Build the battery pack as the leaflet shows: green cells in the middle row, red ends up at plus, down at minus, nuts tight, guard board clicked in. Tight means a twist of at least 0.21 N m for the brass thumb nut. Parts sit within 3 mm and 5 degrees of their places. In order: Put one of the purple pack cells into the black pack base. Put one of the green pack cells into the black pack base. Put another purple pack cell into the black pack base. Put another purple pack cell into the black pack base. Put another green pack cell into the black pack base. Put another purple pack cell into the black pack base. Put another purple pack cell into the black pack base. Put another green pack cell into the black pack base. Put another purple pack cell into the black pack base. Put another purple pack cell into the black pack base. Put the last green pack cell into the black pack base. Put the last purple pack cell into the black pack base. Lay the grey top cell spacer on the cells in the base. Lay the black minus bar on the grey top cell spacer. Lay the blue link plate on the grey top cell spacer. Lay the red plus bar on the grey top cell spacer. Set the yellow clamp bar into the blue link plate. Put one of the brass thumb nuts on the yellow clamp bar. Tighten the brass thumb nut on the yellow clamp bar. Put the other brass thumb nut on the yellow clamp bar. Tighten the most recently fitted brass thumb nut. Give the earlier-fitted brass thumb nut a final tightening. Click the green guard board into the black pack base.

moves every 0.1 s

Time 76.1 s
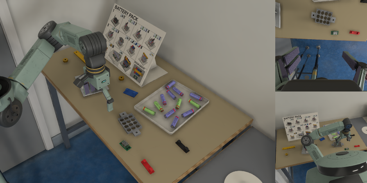C541 R465678438500600500565500424120e413648505

hold
R500497500
R500490500e500491500
R500483500e500482500
R500479500e500478500
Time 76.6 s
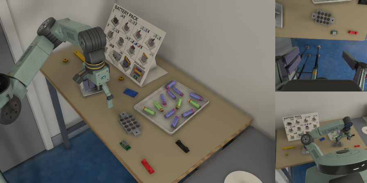C541 R465672438500600500565500424120e413644505

R500482500e500481501
R500488500e500487501
hold
hold
hold
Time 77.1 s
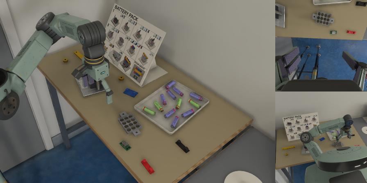C541 R465668438500600500565500424120e413638505

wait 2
B500499501
B500496502
B501492503
B502489504
B502486506
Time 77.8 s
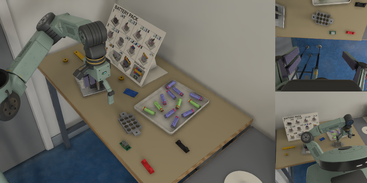C541 R467668437500600500566500425120e414638504

B502484508
B502481509
B503477510
B503474511
B503472513
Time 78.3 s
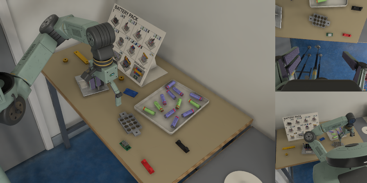C541 R473668435500600500568500427120e419638499

B504470514
B504468515
B505465516
B505463516
B505461517
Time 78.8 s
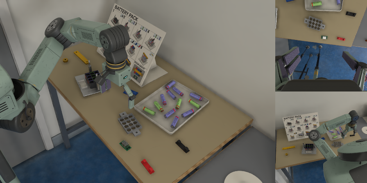C541 R484668431500600500572500431120e426638492

B505460518
B506459519
B506457520
B506456520
B506454521
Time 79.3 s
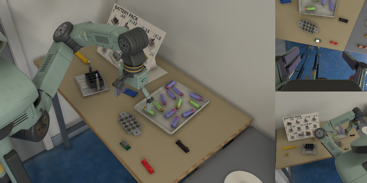C541 R499668427500600500577500436120e436638484

B506455520
B506454520
B506454521
B506455521
B506455521
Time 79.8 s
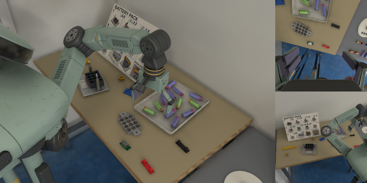C541 R514668423500600500582500442120e448638476

B506455520
B506456520
B506456520
B505458519
B505460518
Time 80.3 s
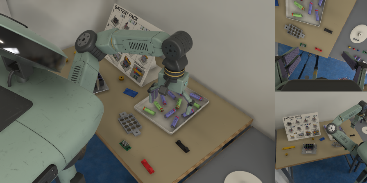C541 R530668421500600500586500449120e459638468

B505461518
B505462517
B505463516
B505466515
B504469514
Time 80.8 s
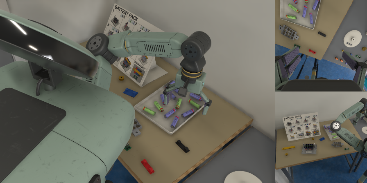C541 R544668420500600500589500454120e471638462

B503471513
B503473512
B503477511
B503480509
B502482508
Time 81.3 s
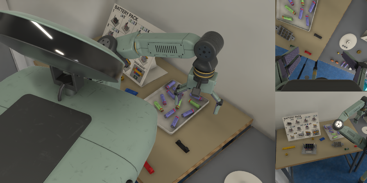C541 R552668420500600500591500458120e477638460

B502485507
B501488506
B501491504
B501494502
hold
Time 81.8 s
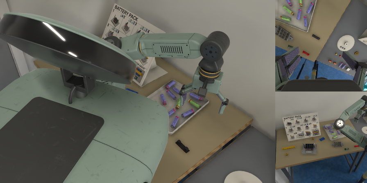C541 R556668420500600500591500460120e480638459

hold
hold
hold
hold
hold
R501501503500499500460
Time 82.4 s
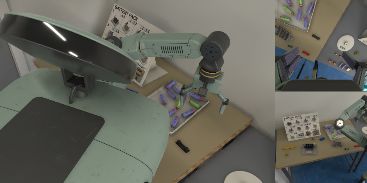C541 R556668420500600500591500460120e480638459

R502502509501496499460
R505509521502490498460
R508517533502484497460
R512524546503478495460
R514529556503474494460
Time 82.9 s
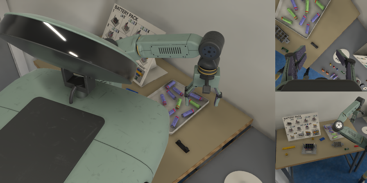C541 R560676437505600504599496486086e475641460

R514531559503473493460
R514532560503472493460
R514532560503473492460
R515534561503472491462
R515534562502472491500
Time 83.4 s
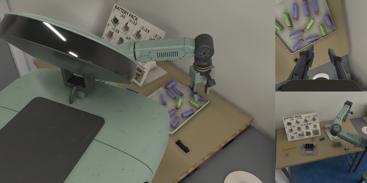C541 R567694469514598513592483535040e470650462

R516533560502473491500
R515533553501476491500
R513533545501479491500
R509530531501485493500
R506525518501491496500
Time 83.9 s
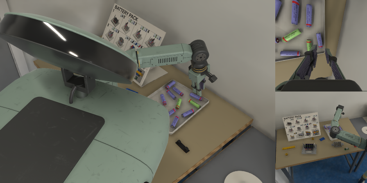C541 R573711493520596519570472566025e472660464

R503516508501496498500
R500508503
hold
hold
R501500499
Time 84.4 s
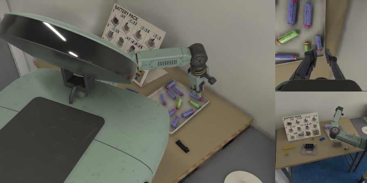C541 R573714494521596520569471567025e472662465

hold
hold
hold
R499503502500497500500
R499506504500494500500
R499511505500492500500
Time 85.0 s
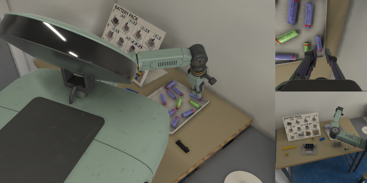C541 R573715494520596521566471570025e472663465

R499515505500493500500
R499517503500496500500
R500517501
R500513501
R500509501
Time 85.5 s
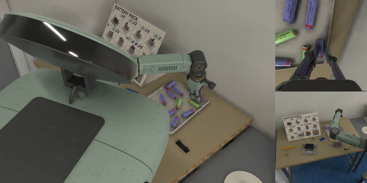C541 R573723496518596523561471574025e473666465

hold
hold
R500500500500500499475
hold
hold
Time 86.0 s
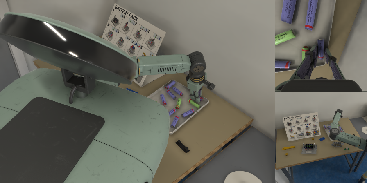C541 R573724496519595523561470574020e473667465

hold
hold
hold
R500499500
R500494499
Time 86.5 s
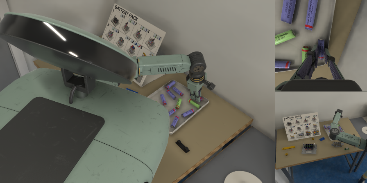C541 R573724496519596523561470574017e473667465

R500488499
R499485500
R499486500
R500492500
R501497500
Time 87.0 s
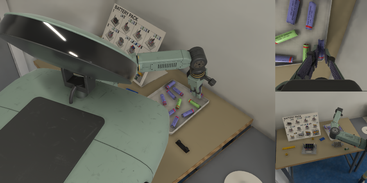C541 R573718496519595523561470574017e472664465

hold
hold
R496500501499502502500
R490500502497505505500
R480499505493512509500
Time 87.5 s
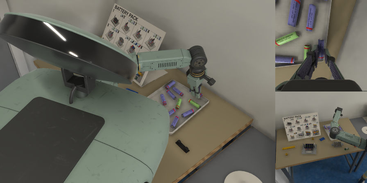C541 R571718496517597520564474572017e473663465

R472499507490518513500
R470503507489520513500
R475508506490517511500
R484511504493511507500
R494511502497505503500
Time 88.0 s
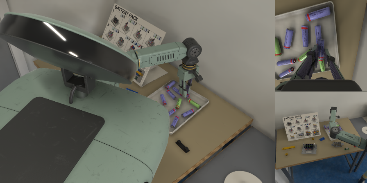C541 R558720499502600500585498552017e474664465

R498511500
R498512500500500501515
R498513500499499501508
R498512500499499501500
hold
